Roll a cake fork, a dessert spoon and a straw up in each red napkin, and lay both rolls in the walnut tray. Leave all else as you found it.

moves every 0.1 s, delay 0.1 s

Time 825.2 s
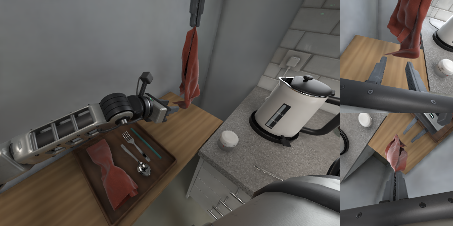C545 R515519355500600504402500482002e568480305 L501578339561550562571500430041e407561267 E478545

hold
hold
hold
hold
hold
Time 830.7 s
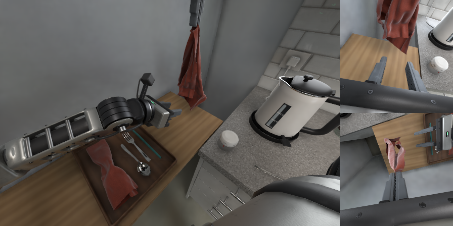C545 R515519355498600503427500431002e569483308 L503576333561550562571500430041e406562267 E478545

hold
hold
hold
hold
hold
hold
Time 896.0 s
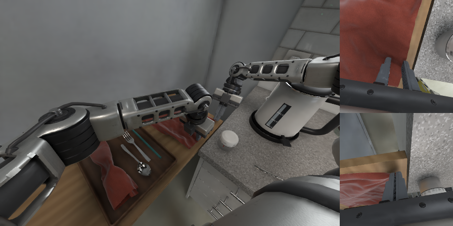C545 R551607347469587461578500438002e599531309 L524608324513598512571499430024e453548284 E478545

L500502500
hold
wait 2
L500500500
L500501500
L500503500
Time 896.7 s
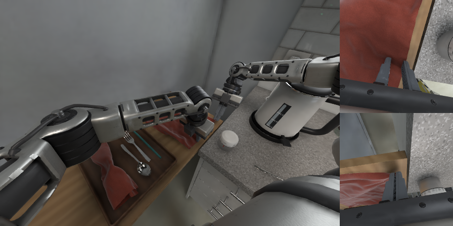C545 R551607347469587461578500438002e599531309 L524609324513598512571499430024e453548284 E478545

L500503500
L501503501
L501503501
L500504500500500500497
hold
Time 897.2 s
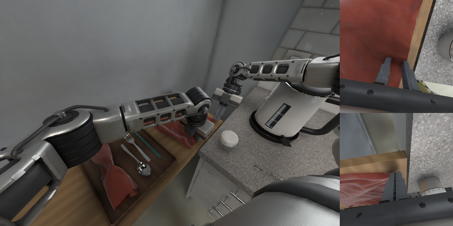C545 R551607347469587461578500438002e599531310 L524610325513598512571499430023e454549284 E478545

L499503501500500500494
hold
L498503502500499500497
hold
L498503502500500501500
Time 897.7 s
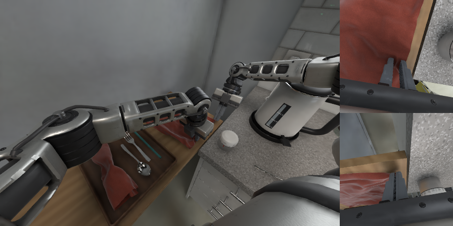C545 R551607347469587461578500438002e599531310 L524610325513598512571499430014e454549284 E478545

L497503502
L497503502500500500496
hold
L498503501500500500497
L498504502
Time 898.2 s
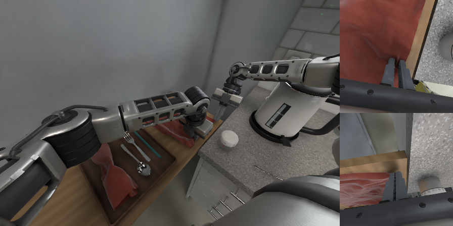C545 R551607347469587461578500438002e599531310 L524610325513598512571499429005e453549284 E478545

L497504502500500501503
hold
L497503502500499501497
hold
hold
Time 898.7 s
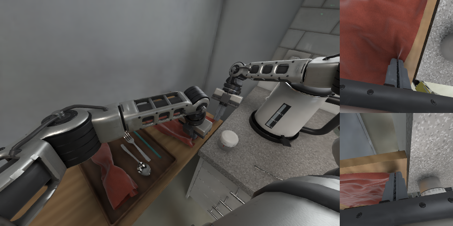C545 R551607347469587461578500438002e599531310 L523610326513598512571499430002e453548284 E478545

L497503502
hold
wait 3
R499499500 L498501501
R498498500 L498499501
R497496499 L498494502
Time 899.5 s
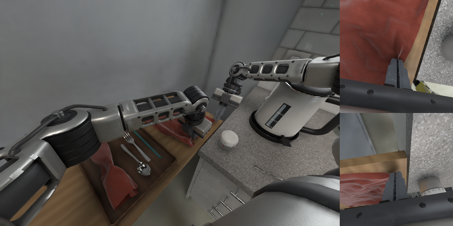C545 R550606347469587461578500438002e599531309 L522609326512598512571500430002e453548284 E478545

R496495498 L498489502
R495494498 L497486501
R494495497 L497485500
R494495495 L496485500
R494494495 L496486501
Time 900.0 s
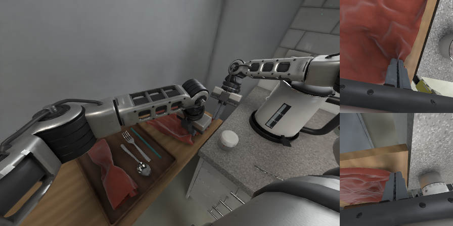C545 R548604345469587461578500438002e600530309 L521603327512598512571500430002e451545285 E478545

R494494495 L495487500
R494495495 L493488499
R493496495 L491488498
R492496496 L490488497
R493497496 L490489497
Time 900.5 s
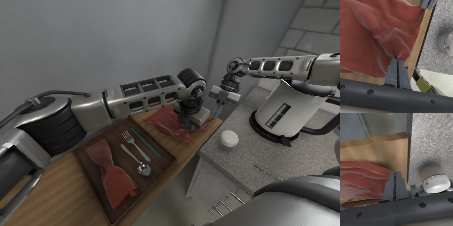C545 R544601343469587461578500438002e600530308 L517596326512598512571500430002e446541286 E478545

R495498496 L491491497
R497499497 L493494498
R497499497 L496496499
hold
L499500500
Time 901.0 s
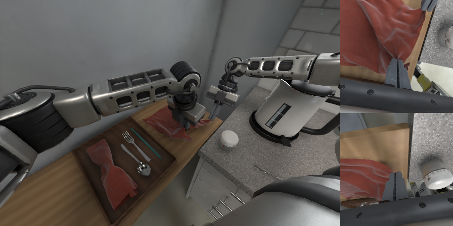C545 R542600341469587461578500438002e601529308 L514592325512598512571500430002e442540286 E478545

hold
hold
hold
hold
hold
hold
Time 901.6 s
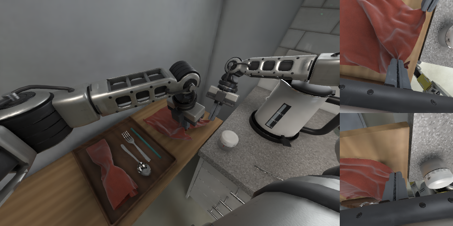C545 R542600341469587461578500438002e601529308 L513592325512599512571500430002e442540286 E478545

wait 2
R501500500 L501501499
R502501501 L502503499
R504502502 L504505498501500500500
R505503502 L505506497
R505504502 L505507496
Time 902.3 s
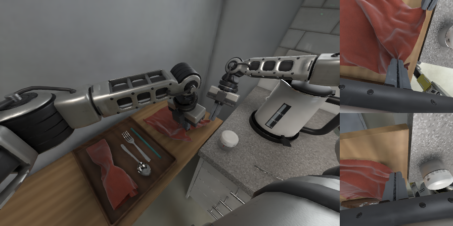C545 R543600341469587461578500438002e601530308 L515594325512598513571500430002e443541286 E478545

R506504502 L505508497501500499500
R506504502 L506508499
R506503502 L506508500
R506503503 L507508500501500499500
R506504504 L508507501
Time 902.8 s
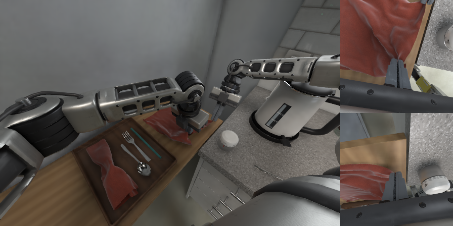C545 R546602342469587461578500438002e601530307 L518598324513598514571500430002e445543285 E478545

R506504504e498499501 L508507503501500499500
R506504504e498499502 L508507504501500499500
R506504505e498500501 L508508504502500498500
R506503505e498501501 L506508503
R505502505e498500502 L506508503502500498500
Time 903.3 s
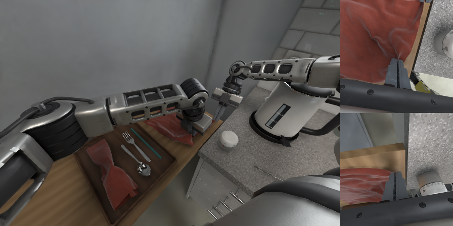C545 R550605345469587461578500438002e600531308 L522602325516597516572500430002e449546285 E478545

R505503505 L507508503502500498500
R504503504 L507508502502500498500
R504503504 L506507502
R503503503 L503506502501500499500
R502502503 L502504501501500499500
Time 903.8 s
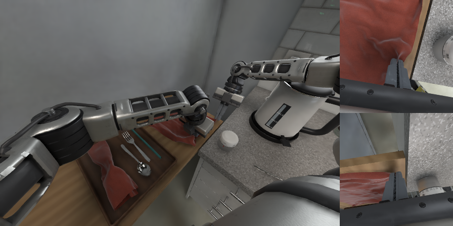C545 R552606347469587461578500438002e599531309 L525606327518596519572500430002e450548284 E478545

L501502501
hold
hold
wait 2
L500501499
L500502498500500500518
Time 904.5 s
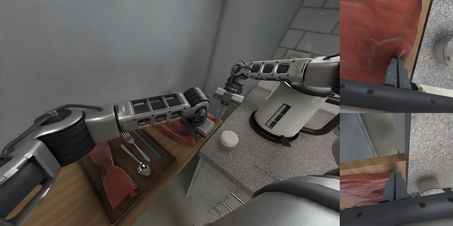C545 R552606348469587461578500438002e599531310 L526607327519596520572500430002e451548284 E478545

hold
hold
hold
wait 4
L500496500499500500500
L500491499
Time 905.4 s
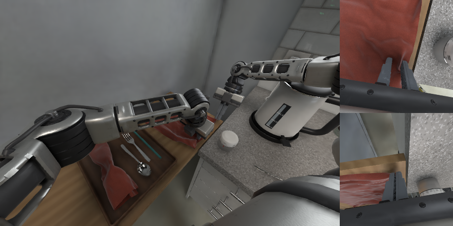C545 R552606348469587461578500438002e599531310 L526608326519596520572500430020e450548284 E478545

L498487497499500500500
L495485495498500501496
L490488493496500503500
L484493492495500505495
L478497493494500506500
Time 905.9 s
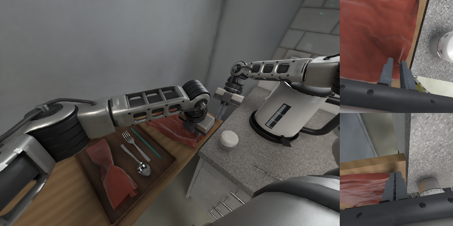C545 R552606348469587461578500438002e599531310 L522601324516598515572499430011e448545285 E478545

L473498494493500507497
L473500494492500507500
L475503495492500507500
L477507498493500507500
L480509500494500507494
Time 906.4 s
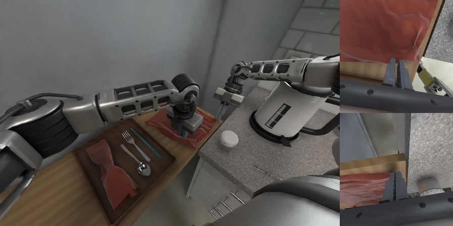C545 R552606348469587461578500438002e599531310 L509601321504600502572499430006e443543285 E478545

L484509500495500505500
L490507499497500503500
L495504500498500502500
hold
L500500500
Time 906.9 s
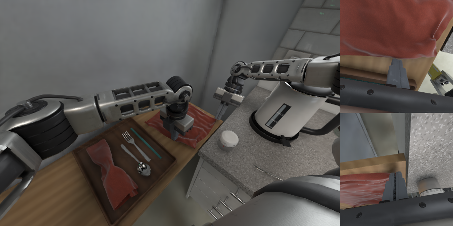C545 R552606348469587461578500438002e599531310 L503605321497600495572499430000e443544285 E478545

hold
hold
L501502500501500500500
L502504499
L502505499501500500500
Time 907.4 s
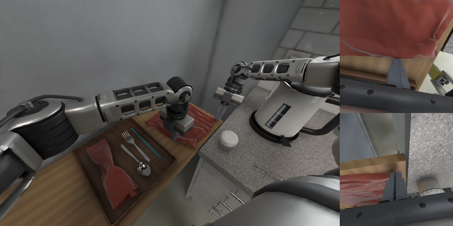C545 R552606348469587461578500438002e599531310 L503606321497600496572500430000e443544285 E478545

L501505499
L500505500
L500505501
L501503501
hold
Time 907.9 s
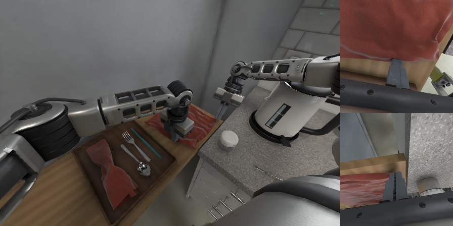C545 R552606348469587461578500438002e599531310 L503608321497600497572500430000e444545285 E478545

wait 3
L500501500
hold
L500502500
hold
L500501500
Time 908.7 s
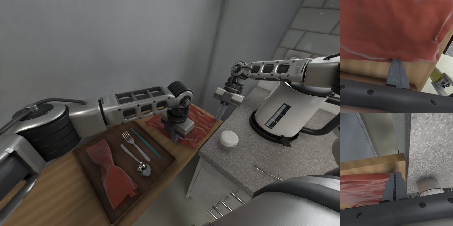C545 R552606348469587461578500438002e599531310 L503609321497600497572500430000e444546285 E478545

L499501499
L498502498
L497502498
L496501499
L496501499
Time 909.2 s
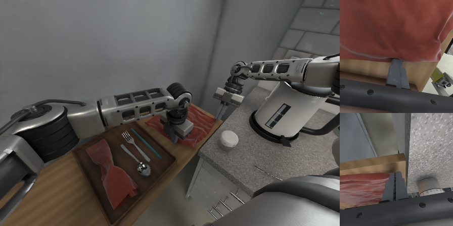C545 R552606348469587461578500438002e599531310 L502609320497600497572500430000e443546285 E478545

L496501498
L497501498
L497502498
L497502498
L496501499
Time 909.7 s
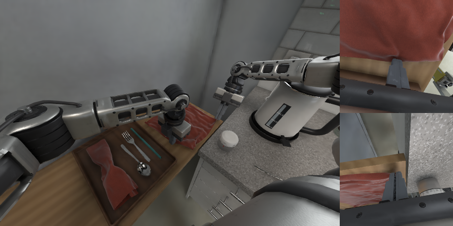C545 R552606348469587461578500438002e599531310 L501610319497600497572500430000e440546285 E478545

L496501499
L496501498
L497501498
L497501498
L496501499
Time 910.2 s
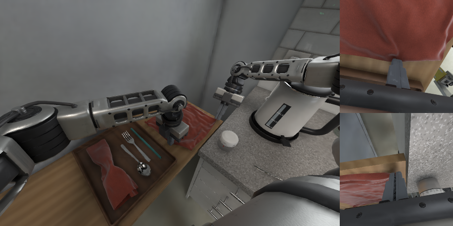C545 R552606348469587461578500438002e599531310 L499610318497600497572500430000e438546284 E478545

L496501499
L497501499
L498501499
hold
hold
